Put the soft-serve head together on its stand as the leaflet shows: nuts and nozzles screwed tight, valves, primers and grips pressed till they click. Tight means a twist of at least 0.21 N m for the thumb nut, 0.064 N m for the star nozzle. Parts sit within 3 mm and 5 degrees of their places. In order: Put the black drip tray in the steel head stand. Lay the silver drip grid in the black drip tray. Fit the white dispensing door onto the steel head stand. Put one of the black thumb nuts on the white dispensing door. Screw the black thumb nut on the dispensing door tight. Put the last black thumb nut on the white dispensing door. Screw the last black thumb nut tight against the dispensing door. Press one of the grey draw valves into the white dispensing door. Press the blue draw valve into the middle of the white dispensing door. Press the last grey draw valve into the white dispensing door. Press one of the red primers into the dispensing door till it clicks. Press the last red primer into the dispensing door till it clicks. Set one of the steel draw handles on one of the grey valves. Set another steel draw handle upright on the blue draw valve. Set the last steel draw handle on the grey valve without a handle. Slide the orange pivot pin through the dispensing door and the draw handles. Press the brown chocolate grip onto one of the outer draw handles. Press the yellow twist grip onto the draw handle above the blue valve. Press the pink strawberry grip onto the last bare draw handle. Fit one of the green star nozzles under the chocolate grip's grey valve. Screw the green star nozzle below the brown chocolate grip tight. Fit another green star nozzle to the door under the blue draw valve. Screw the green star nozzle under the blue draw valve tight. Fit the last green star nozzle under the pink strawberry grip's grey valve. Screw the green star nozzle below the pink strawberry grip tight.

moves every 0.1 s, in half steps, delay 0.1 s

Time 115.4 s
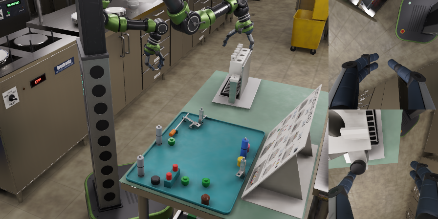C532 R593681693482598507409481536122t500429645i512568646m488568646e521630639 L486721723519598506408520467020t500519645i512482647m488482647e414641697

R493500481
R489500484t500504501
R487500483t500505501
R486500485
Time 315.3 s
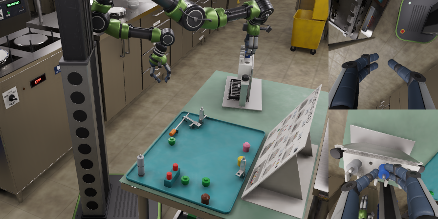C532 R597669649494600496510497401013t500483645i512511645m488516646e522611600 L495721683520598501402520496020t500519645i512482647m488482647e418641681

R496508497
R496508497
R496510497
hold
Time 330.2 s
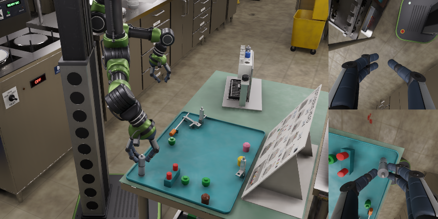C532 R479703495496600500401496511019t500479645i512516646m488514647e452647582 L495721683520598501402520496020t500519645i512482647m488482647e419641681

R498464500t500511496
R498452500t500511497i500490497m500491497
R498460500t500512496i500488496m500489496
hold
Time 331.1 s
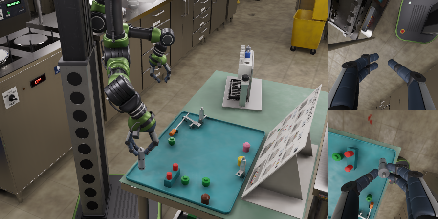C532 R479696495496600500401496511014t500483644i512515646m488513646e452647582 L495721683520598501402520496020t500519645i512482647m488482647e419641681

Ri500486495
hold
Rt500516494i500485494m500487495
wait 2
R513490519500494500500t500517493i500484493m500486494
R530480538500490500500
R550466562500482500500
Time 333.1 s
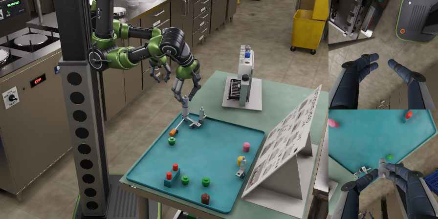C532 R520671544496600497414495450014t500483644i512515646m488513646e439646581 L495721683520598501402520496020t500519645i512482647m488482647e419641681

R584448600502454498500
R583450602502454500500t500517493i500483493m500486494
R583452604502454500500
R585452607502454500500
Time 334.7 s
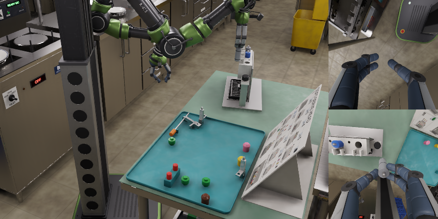C532 R578645615499600495496495400013t500483644i512515646m488512646e503632583 L495721683520598501402520496020t500519645i512482647m488482647e418641681

R549498557500482498500
R539502546500486498500i500482492
R534506539500488498500
R528512536
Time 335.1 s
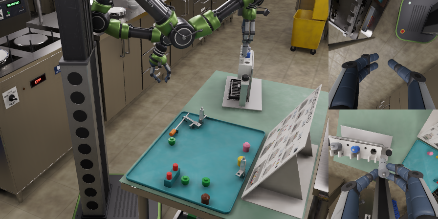C532 R587645626500600495507495400013t500483644i512515646m488512646e512625588 L495721683520598501402520496020t500519645i512482647m488482647e418641681

R527518533
R522526526502498498500
R515530521
R508530514
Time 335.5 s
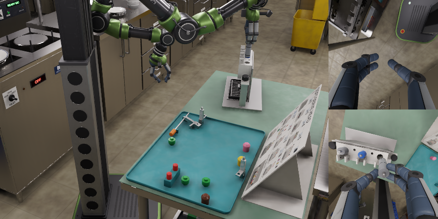C532 R592648631501600496510496401013t500483644i512515646m488512646e515621591 L495721683520598501402520496020t500519645i512482647m488482647e418641681

R503522509
R501514504500500500500
hold
hold
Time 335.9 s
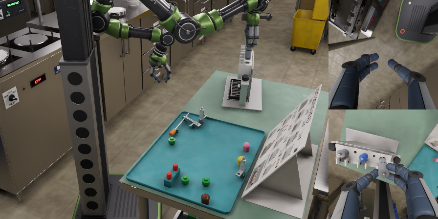C532 R593652633501600496510496401013t500483644i512515646m488512646e515621592 L495721683520598501402520496020t500519645i512482647m488482647e418641681

hold
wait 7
R494498497
hold
hold
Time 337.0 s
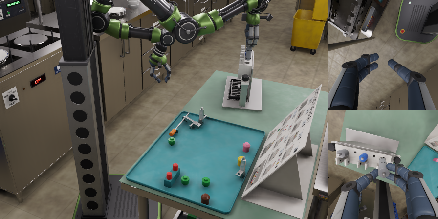C532 R593652633501600496510496401013t500483644i512515646m488512646e516621592 L495721683520598501402520496020t500519645i512482647m488482647e418641681

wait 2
R498500498
R496504497
R496508497
R496510497t500516494i500481491
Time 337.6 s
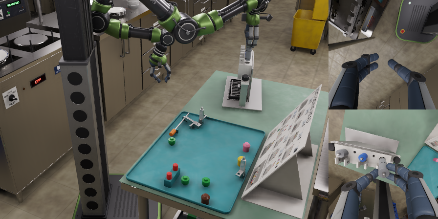C532 R592653633501600496510496401013t500483644i512515646m488512646e515621592 L495721683520598501402520496020t500519645i512482647m488482647e418641681

R498512500
R498512500
R498512500
R496512499
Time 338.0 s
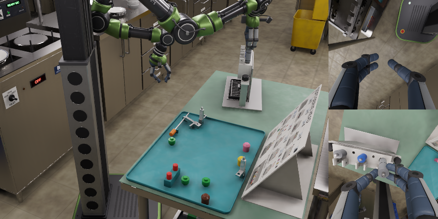C532 R592655633501600496510496401013t500483645i512515646m488512645e515622592 L495721683520598501402520496020t500519645i512482647m488482647e418641681

R496512497
R496512499
R496514497
R498514498
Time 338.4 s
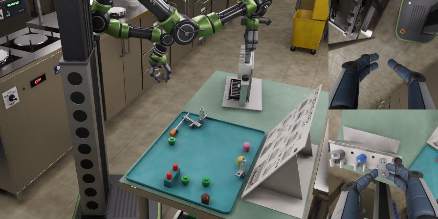C532 R592657633500600496510496401013t500483645i512514646m488512645e514622591 L495721683520598501402520496020t500519645i512482647m488482647e418641681

R498512498
R498512498
R498512498
R498512498
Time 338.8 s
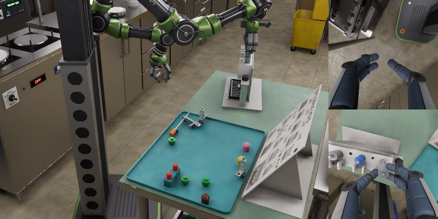C532 R592660633500600496510496401013t500483645i512514646m488512645e514623591 L495721683520598501402520496020t500519645i512482647m488482647e418641681

R498510498
R496510497t500517493m500488495
R496512497
R498514498
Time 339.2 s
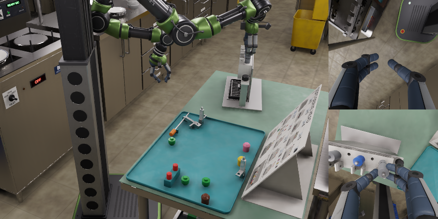C532 R592662633500600496510496401013t500483645i512514646m488512645e513623591 L495721683520598501402520496020t500519645i512482647m488482647e418641681

R498514500
R498512500
R496512499
R498512498
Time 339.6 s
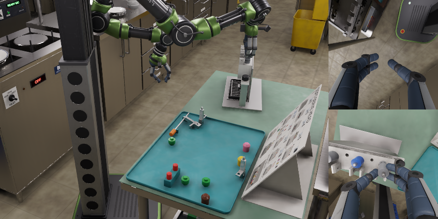C532 R592665633500600496510496401013t500483645i512514646m488512645e513623591 L495721683520598501402520496020t500519645i512482647m488482647e418641681

R498512498
R498514498
R498514500
R496514499
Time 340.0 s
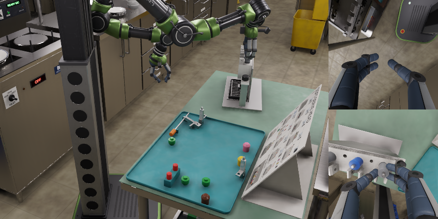C532 R592667633501600496510496401013t500483645i512514646m488512645e513624591 L495721683520598501402520496020t500519645i512482647m488482647e418641681

R496512497
R496512497
R498512498
R498512498
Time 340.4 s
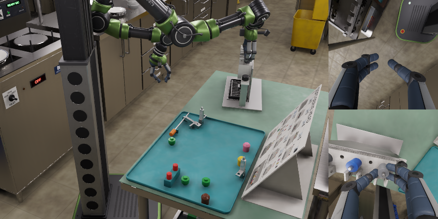C532 R592670633500600496510496401013t500483645i512514646m488512645e512624591 L495721683520598501402520496020t500519645i512482647m488482647e418641681

R498512498
R496514497
R496516497
R498520498
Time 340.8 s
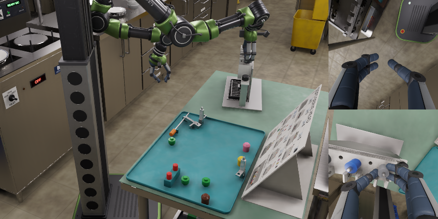C532 R592671633501600496510496401013t500483644i512514646m488512645e512624591 L495721683520598501402520496020t500519645i512482647m488482647e418641681

R500500498500500500500
R498498498t500519492i500485495m500487495
hold
hold
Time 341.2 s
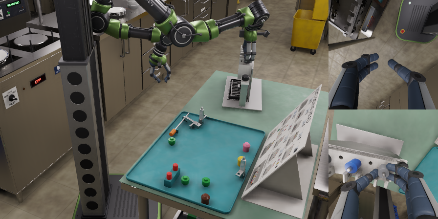C532 R592670633501600496510496401013t500483644i512515646m488512645e512624591 L495721683520598501402520496020t500519645i512482647m488482647e419641681

hold
hold
R498500498498500500500
R498500498
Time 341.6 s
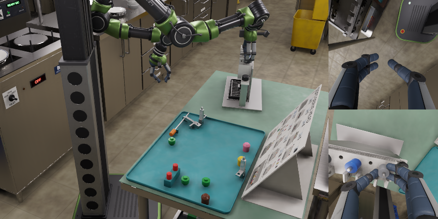C532 R592670633501600496510496401013t500483644i512515646m488512645e512625591 L495721683520598501402520496020t500519645i512482647m488482647e418641681

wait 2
Rt500509496i500492497m500493497
Rt500499500i500499500m500499500
Rt500498500i500501500m500501500
Rt500498500i500503500m500503500
Rt500497500i500504500m500504500
Rt500498500
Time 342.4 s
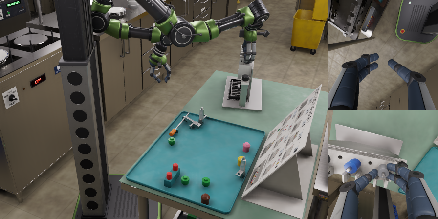C532 R592670633501600495510495401018t500480644i512517646m488513646e512624591 L495721683520598501402520496020t500519645i512482647m488482647e418641681

hold
Ri500502500m500505500
R496496499i500502500
R496490499t500499501i500502500m500504501
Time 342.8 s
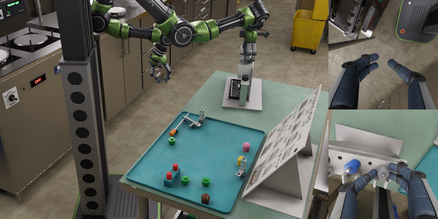C532 R592671633501600495510495401024t500478644i512520646m488518646e512625591 L495721683520598501402520496020t500519645i512482647m488482647e418641681

R496484499m500503501
R498476498
R497468495m500501500
R495462493
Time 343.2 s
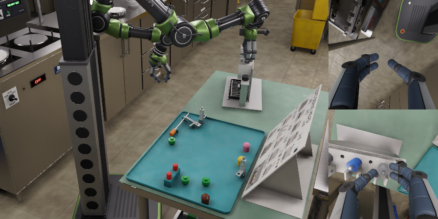C532 R592668633501600495510495401027t500477645i512521646m488521647e512624591 L495721683520598501402520496020t500519645i512482647m488482647e418641681

R489464482503496496500
R483472469506492489500
R478484455508488479500
R475494447509484471500
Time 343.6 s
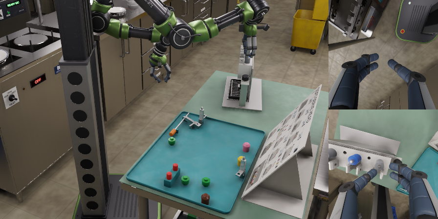C532 R591663629505600498512497401027t500477645i512522646m488522646e511626589 L495721683520598501402520496020t500519645i512482647m488482647e418641681

R471500444508482467500
R470506442507480463500
R469512437503478458500
R468516429501474449500
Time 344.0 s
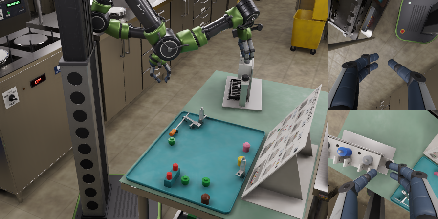C532 R587663620525597504523498403027t500477645i512522646m488522646e499635583 L495721683520598501402520496020t500519645i512482647m488482647e418641681

R463520420496472442500
R459522409492468433500
R455524400481466434500
R455526390470466440500
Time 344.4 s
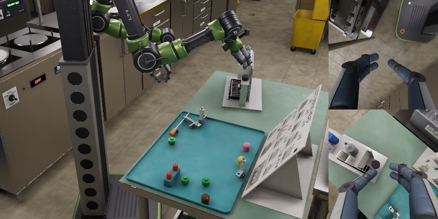C532 R582666606555583509537486408027t500477645i512522646m488522646e479644575 L495721683520598501402520496020t500519645i512482647m488482647e418641681

R454526382456466453500
R448528373444466470500
R442528368436466484500
R437530363432468494500
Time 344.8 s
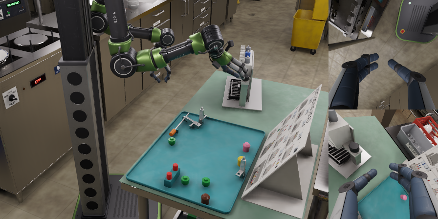C532 R574670585574567504546454425027t500477645i512522646m488522646e460647571 L495721683520598501402520496020t500519645i512482647m488482647e419641681

R433532362429468499500
R429534361431470502500
R423534364430472506500
R416532367431474510500
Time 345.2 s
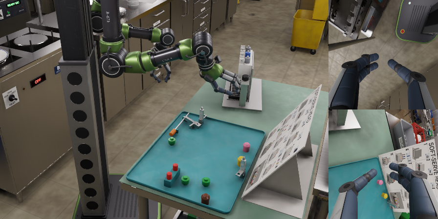C532 R564676562576565493557429459027t500477645i512522646m488522646e450648572 L495721683520598501402520496020t500519645i512482647m488482647e419641681

R413530371430474514500
R411530372432474518500
R408532376433476521500
R406534379435478525500
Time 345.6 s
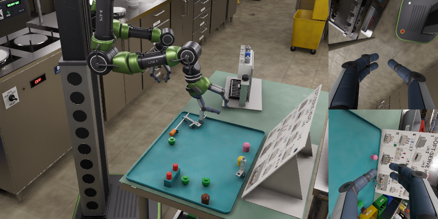C532 R549681539574564479565424499027t500477645i512522646m488522646e440647575 L495721683520598501402520496020t500519645i512482647m488482647e419641681

R404532387445476537500
R405530396462474554500
R408528402481472570500
R413530405496472579500
